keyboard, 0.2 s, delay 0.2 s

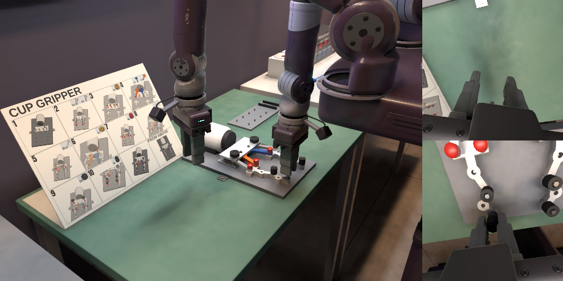R 186 511 802, 0 100 0, 61 0 80, 17. L -53 440 756, 0 100 0, 50 0 -87, 37. Base. Camera 571, -1 47 88, 100 2 0

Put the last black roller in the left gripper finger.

R> f6 x17
